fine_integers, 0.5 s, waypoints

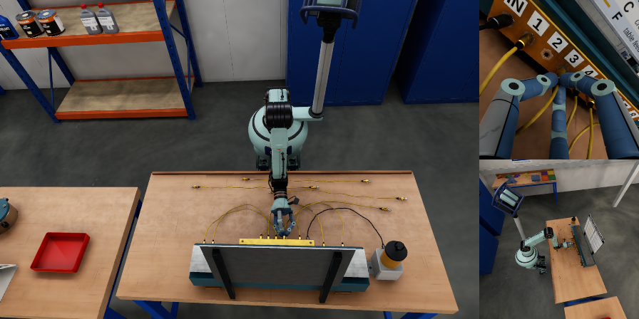R 605 13 60, 99 6 -16, 9 -97 21, 4, tips 0 -10 146, 8 4 145, -9 5 145. Base. Camera 1204 -18 1310, -62 -11 -78, -6 99 -10
60489,1346,5990,23010,3156,19672,389,0,-1029,14591,803,446,14531,-912,494,14547,0,0,0

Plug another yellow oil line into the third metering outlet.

61512,1235,5947,23082,3131,19631,0,0,-595,14415,356,201,14285,-386,196,14313,-38,-12,1
